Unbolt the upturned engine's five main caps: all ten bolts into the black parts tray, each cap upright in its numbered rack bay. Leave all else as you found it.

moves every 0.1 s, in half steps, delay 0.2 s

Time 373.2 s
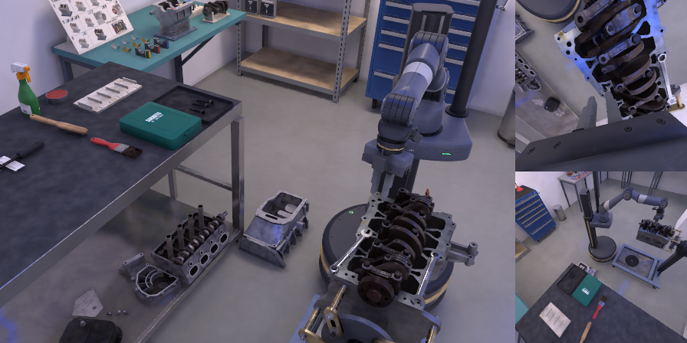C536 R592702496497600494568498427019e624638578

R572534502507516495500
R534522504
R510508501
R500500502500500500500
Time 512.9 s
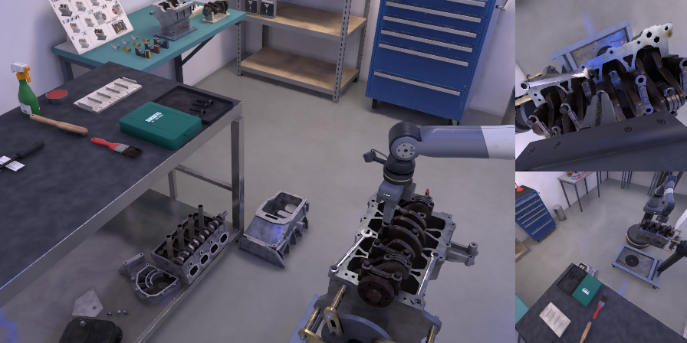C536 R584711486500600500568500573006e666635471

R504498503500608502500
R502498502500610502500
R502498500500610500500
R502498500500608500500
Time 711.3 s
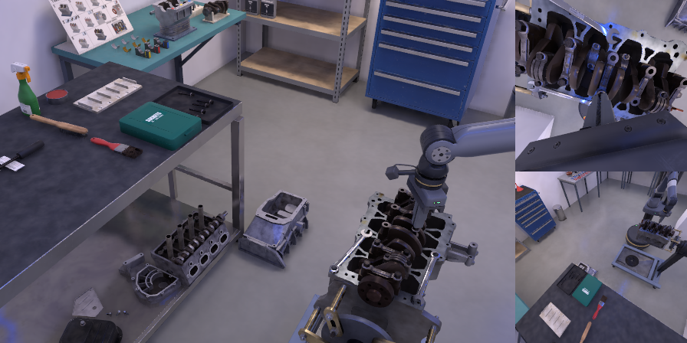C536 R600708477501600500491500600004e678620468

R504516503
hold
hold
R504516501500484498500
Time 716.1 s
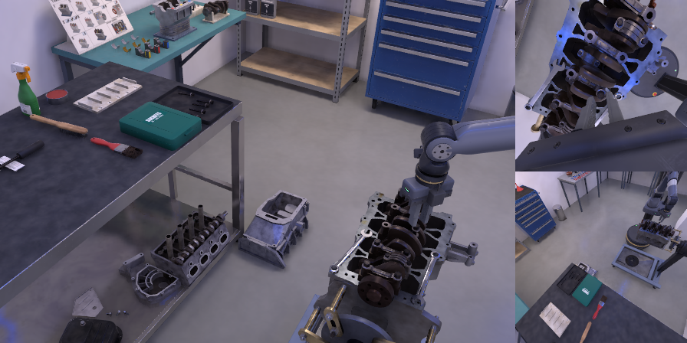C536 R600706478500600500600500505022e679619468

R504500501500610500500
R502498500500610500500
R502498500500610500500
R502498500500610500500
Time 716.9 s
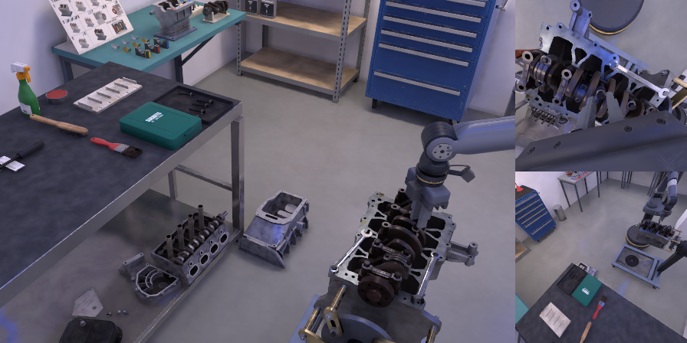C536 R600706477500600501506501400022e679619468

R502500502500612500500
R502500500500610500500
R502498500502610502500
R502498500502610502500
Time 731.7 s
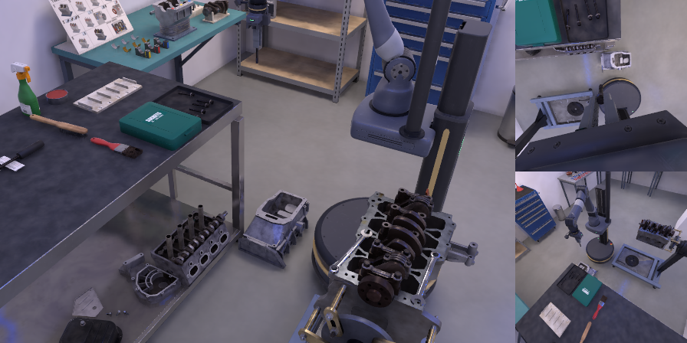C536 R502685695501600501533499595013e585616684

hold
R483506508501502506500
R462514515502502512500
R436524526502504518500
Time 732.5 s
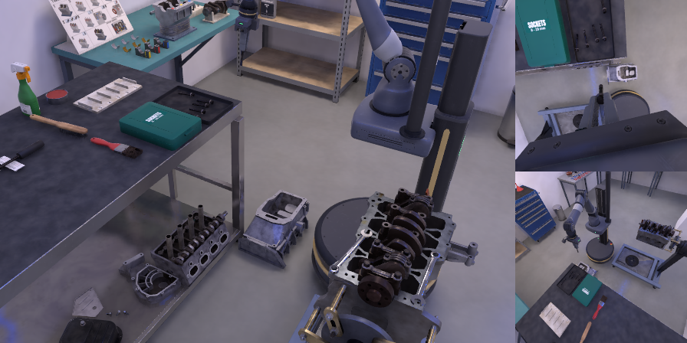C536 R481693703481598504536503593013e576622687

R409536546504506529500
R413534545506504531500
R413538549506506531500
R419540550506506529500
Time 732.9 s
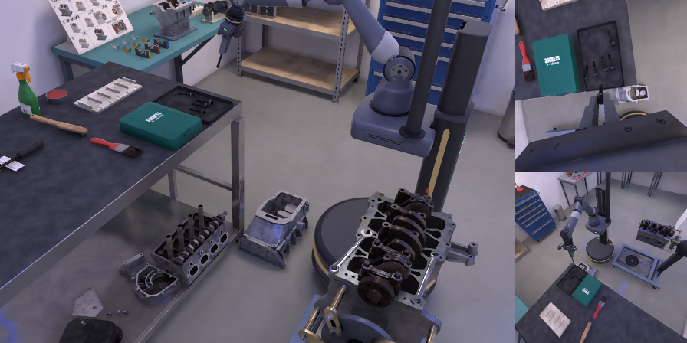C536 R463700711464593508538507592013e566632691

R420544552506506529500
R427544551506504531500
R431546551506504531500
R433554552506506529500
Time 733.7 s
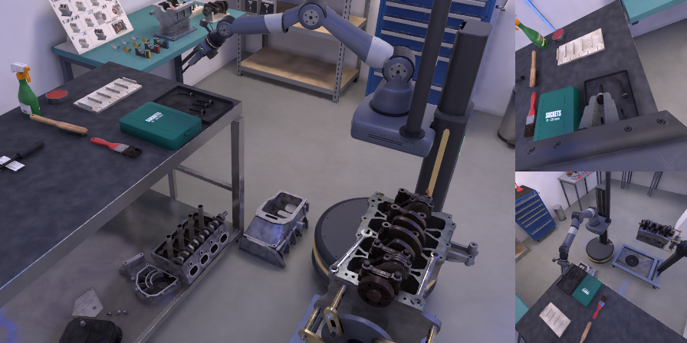C536 R432724733432571519541516590013e550659700

R476588527504502515500
R488574517503502510500
R497558508
R502544500
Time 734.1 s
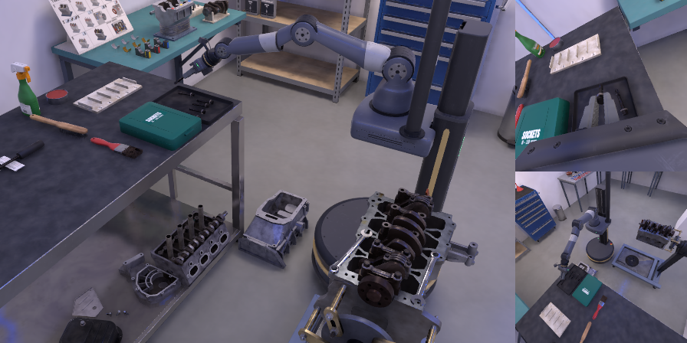C536 R426743739425562522541517590013e546675703

R502536498
R502528498
R504520501
R502508500
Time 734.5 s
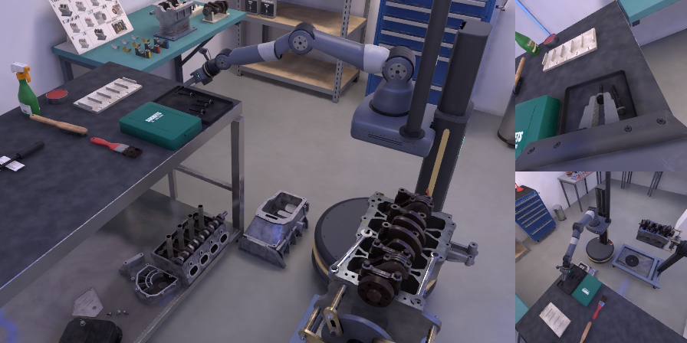C536 R426751739425562522541517590013e545681704

hold
hold
hold
R504498501500500500514
R504498501500500500511
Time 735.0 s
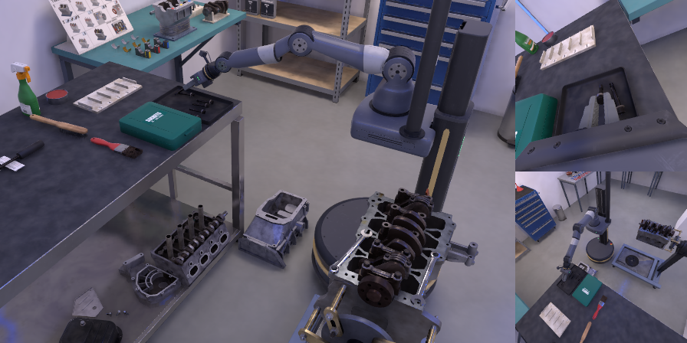C536 R426752739425562522541517590013e545682704

hold
hold
hold
hold
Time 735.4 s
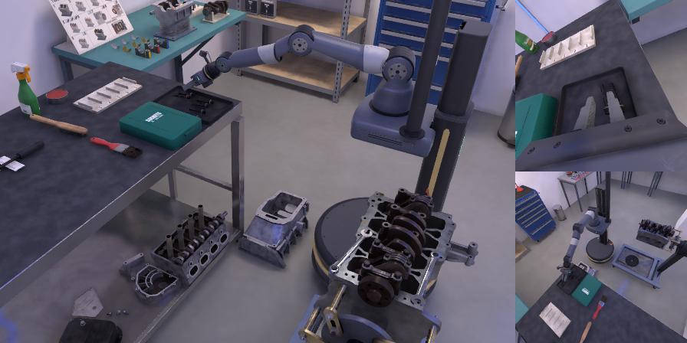C536 R426752739425562522541517590024e545682704

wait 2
R502474500498502502500
R502446500494506501500
R506414497478516501500
R513398490461530503503
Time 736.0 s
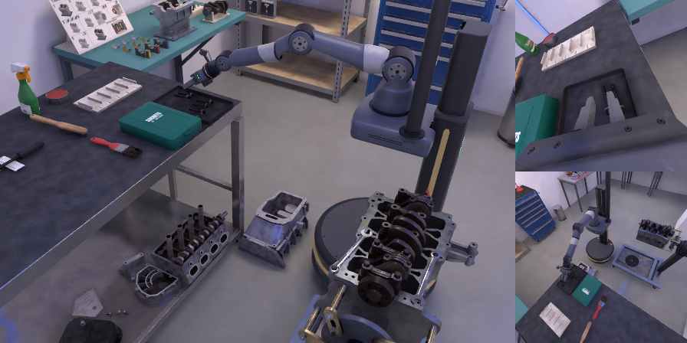C536 R426746739425562523543519588024e545678704

R522398485445546505500
R529414480433558505495
R531434478427564504500
R529450478429568503500
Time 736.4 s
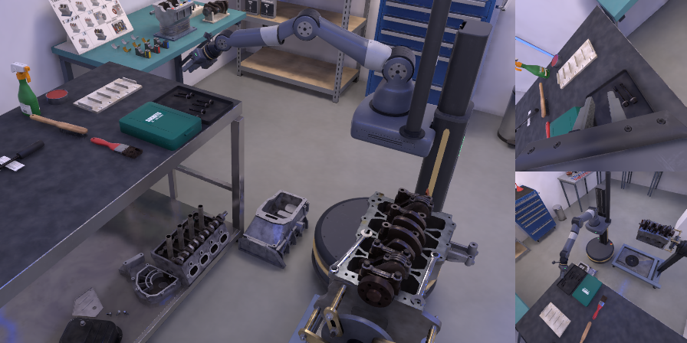C536 R430727736430568520565550557026e549663702

R531462478431570503500
R533466476433572503500
R535470476435574501500
R537472479437574500500
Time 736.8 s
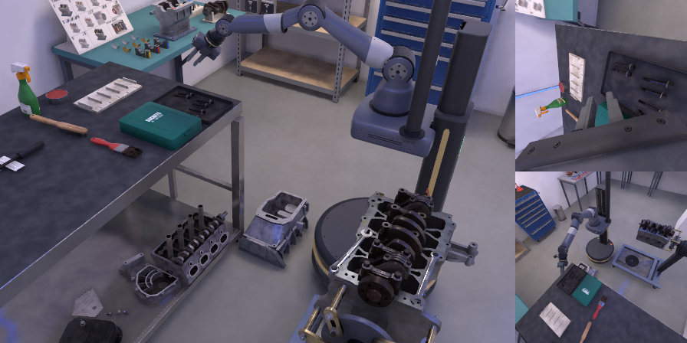C536 R436718731438576517575564488022e553654699

R537474479439576500500
R537476477442578498500
R537482477444580497500
R537482479448582497500
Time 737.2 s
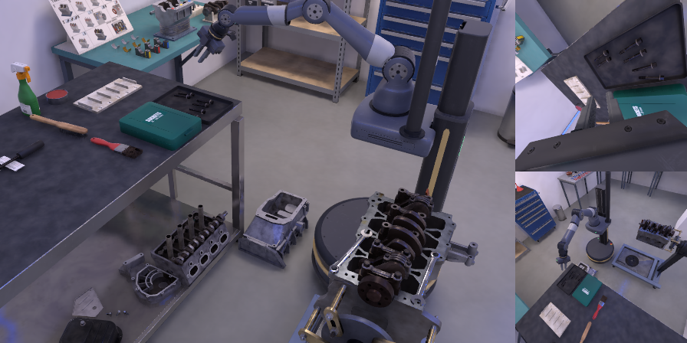C536 R444712726447584514549544425022e555648697

R537482479450582497500
R539482477452584496500
R541486477454586494500
R539484477456588494500
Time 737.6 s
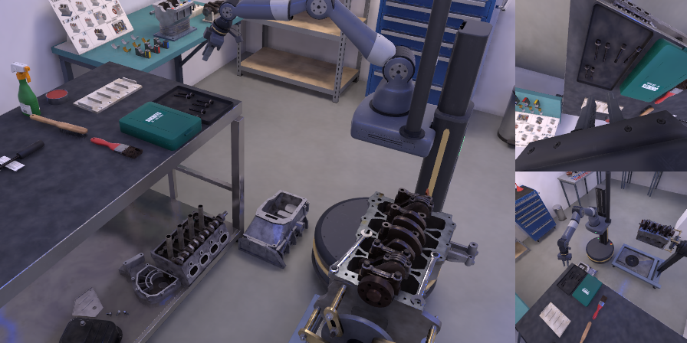C536 R451709721457590511493509401022e558643695

R541484479460588495500
R543486481463588493500
R543488481465590491500
R543486479467592492500
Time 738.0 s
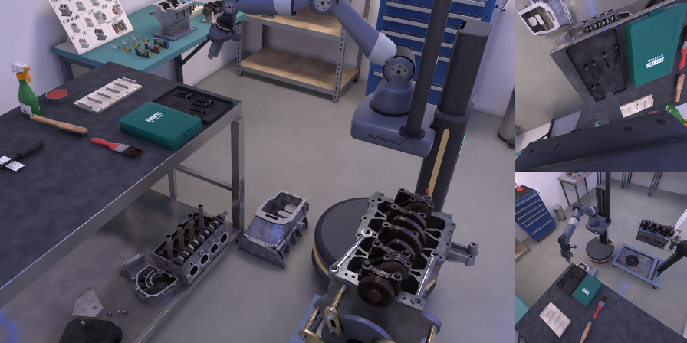C536 R460706716467594508434483427022e561639694

R543484479471592490500
R543484479473594490500
R543484479475596489500
R545486480479594489500
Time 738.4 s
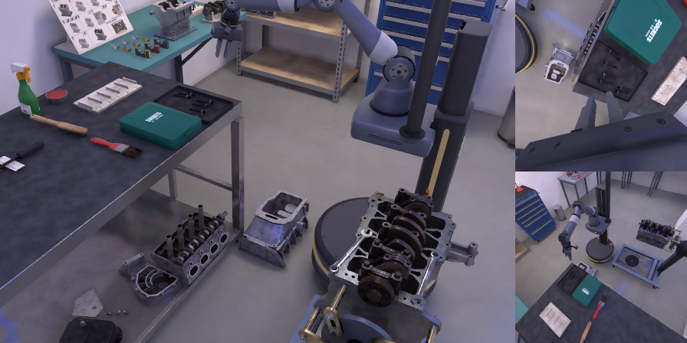C536 R468703712479598505403479491022e563635692

R545484480481596487500
R545484482483596488500
R545486484488596486500
R545486484492592485500
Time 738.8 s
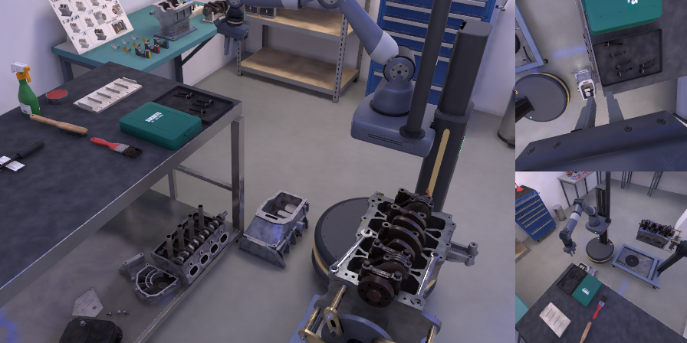C536 R477700708490599502420491560022e566632691

R534486486496576487500
R526488489497554492500
R515494494499530496500
hold
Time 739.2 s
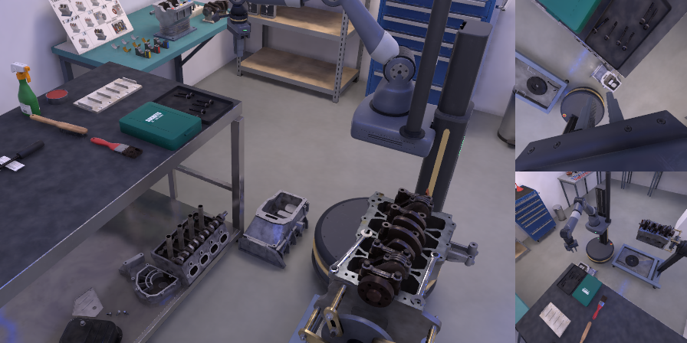C536 R485698705500600501465499594022e568630689

hold
hold
hold
B496500500
B489500500
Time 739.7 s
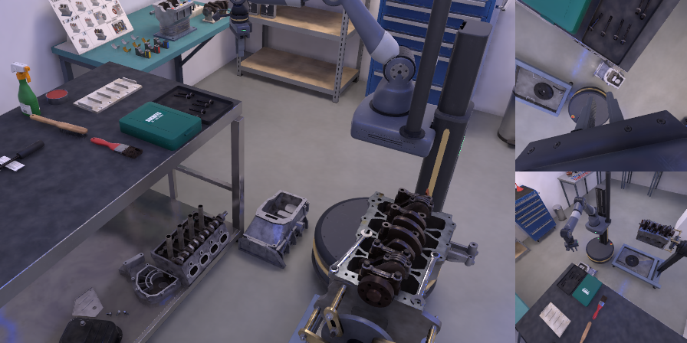C536 R485698704501600500469500595022e568630689

B481500500
B474500500
R504498501 B467501500
B460501500
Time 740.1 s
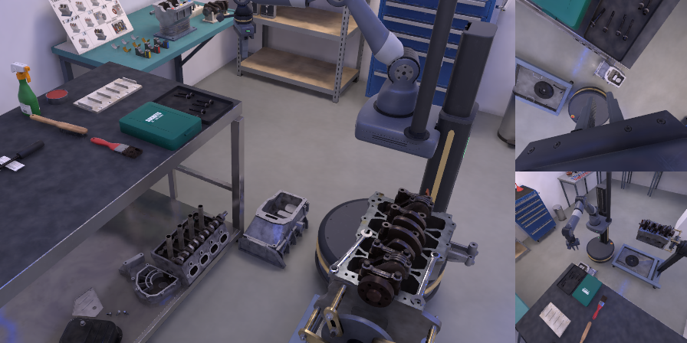C536 R492698701501600500469500595022e575630686

B453500500
B447500500
B442501500
B438501500
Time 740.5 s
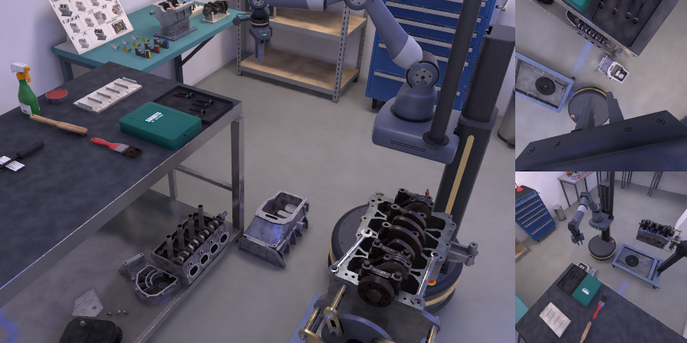C536 R509698692501600500468500595022e592630677

B435501500
B431500500
B430500500
B428501500
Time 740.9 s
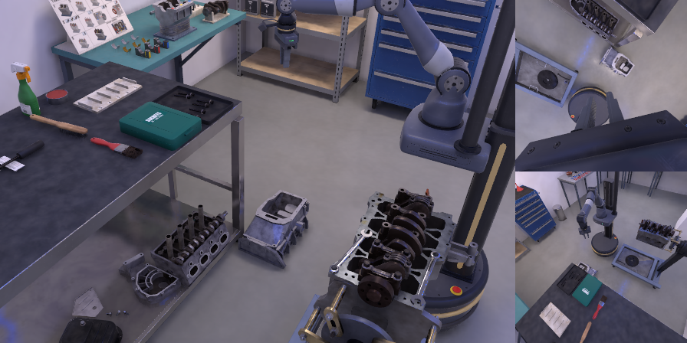C536 R534698678500600500468500595022e617630663

B427501500
B428501500
B430501500
B432501500
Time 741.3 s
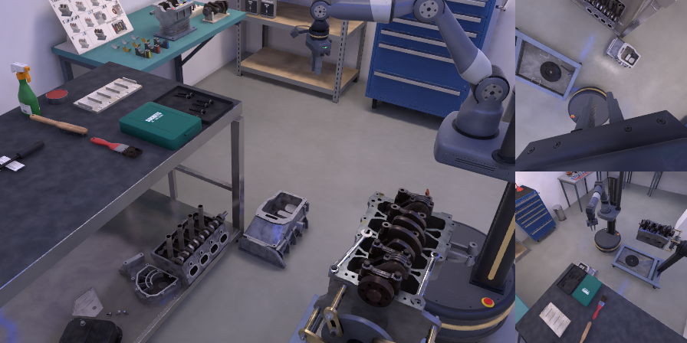C536 R561698664501600500468500595022e644630649

B436500500
B441500500
B446501500
B450501500
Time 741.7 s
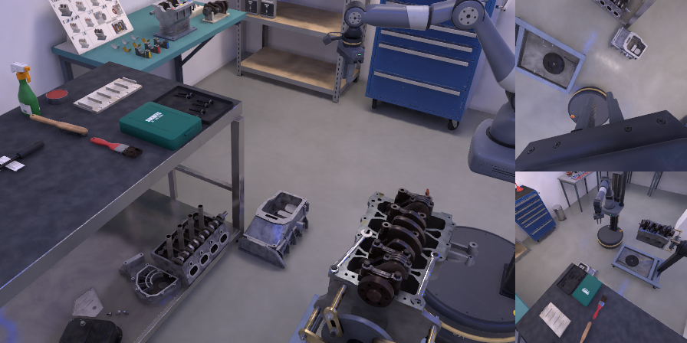C536 R589698649500600500468500595022e669630636

B455500500
B463500500
B470500500
B477500500
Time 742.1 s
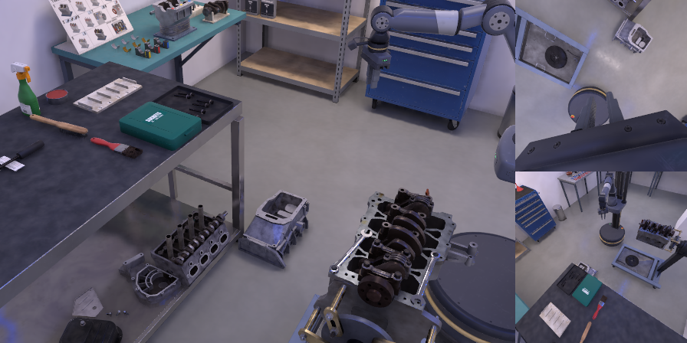C536 R603698641500600501468500595022e686630626

B485500500
B493501500
B495503500
B491509500
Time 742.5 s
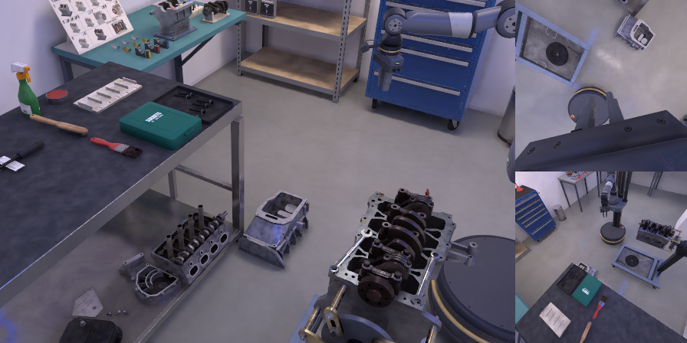C536 R610698638500600500468500595022e692630623

B482518500
B474526500
B466533500
B461538500
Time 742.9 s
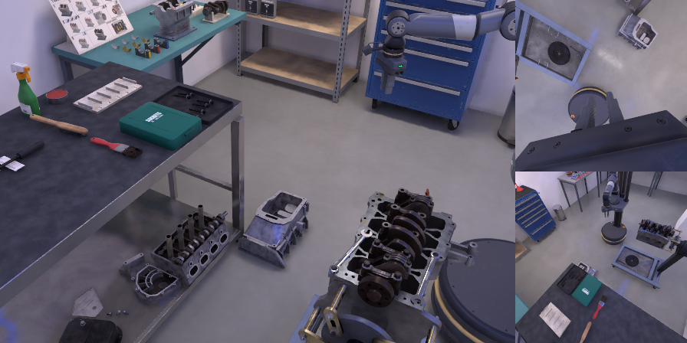C536 R613698626500600500468500595022e695630613

B457542500
B454545500
B453546500
B454545500
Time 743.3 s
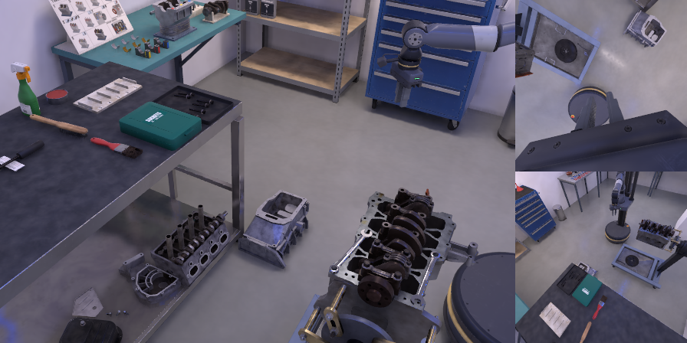C536 R620698604500600500468500595022e703630589

B457542500
B462538500
B468532500
B475525500
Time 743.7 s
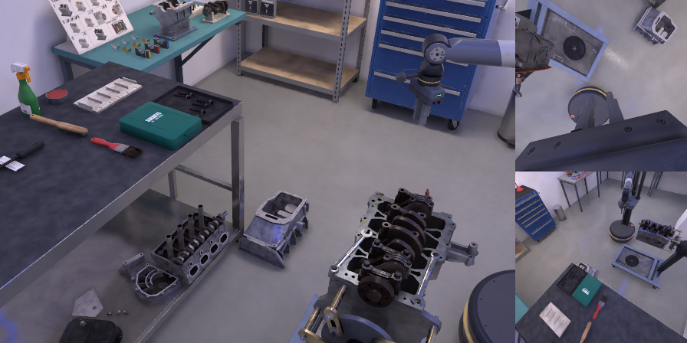C536 R628698579500600501468500595022e711630565

B482517500
B491508500
B498505500
B501509500
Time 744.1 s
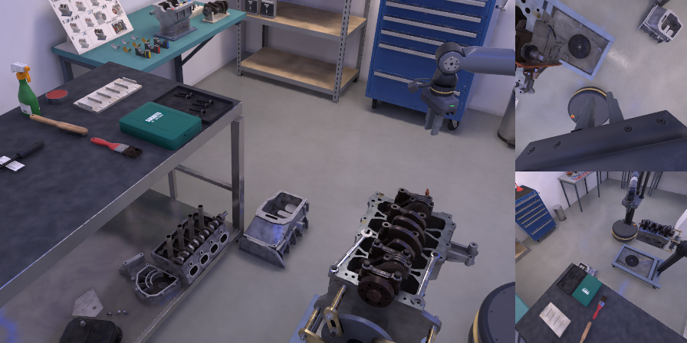C536 R632698569500600501468500595022e715630554

B501518500
B501528500
B501537500
B501544500
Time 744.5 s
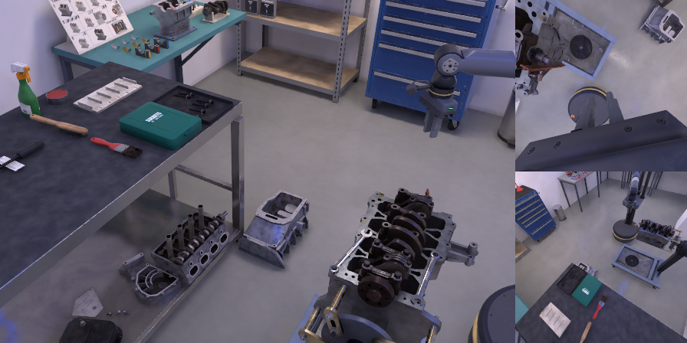C536 R628698563500600500469500595022e711630548

B502550500
B502556500
B502561499
B502567499
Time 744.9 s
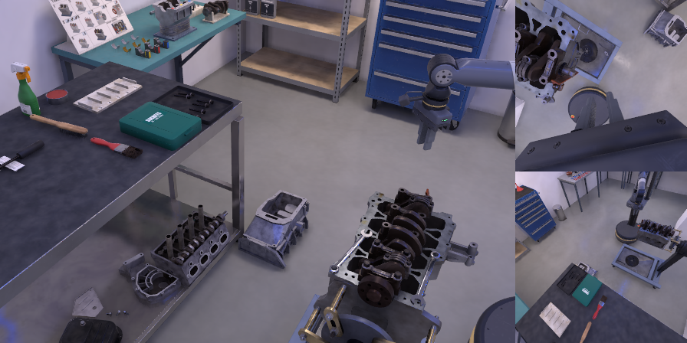C536 R618698544500600500468500595022e700630529

B502568500
B502570500
B502570499
B502568499
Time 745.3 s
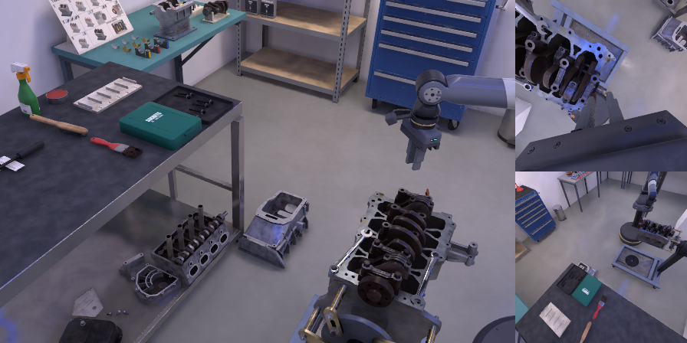C536 R603698519500600500469500595022e686630504

B502567500
B502564500
B502560500
B502553500
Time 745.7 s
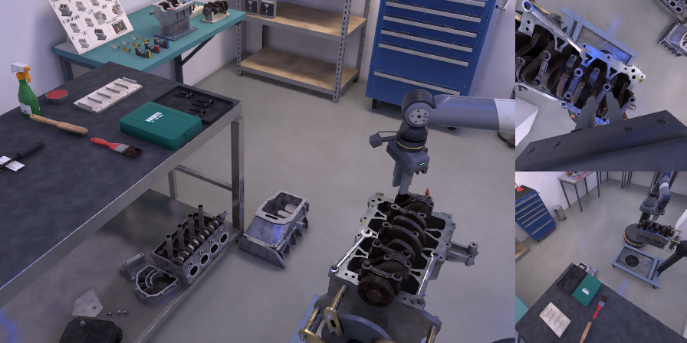C536 R589698494501600500469500595022e672630478

B502547499
B501540499
B501532500
B501523500
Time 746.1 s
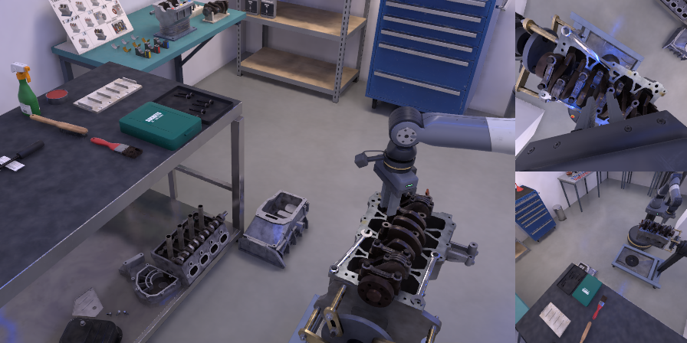C536 R578698474501600501469500595022e661630461

B501514500
hold
hold
hold
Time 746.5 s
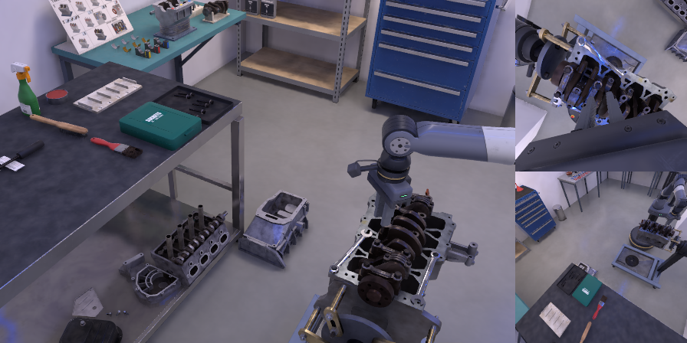C536 R575698470501600501469500595022e658630455

hold
R502500498
R502508498
R501518496500498500500
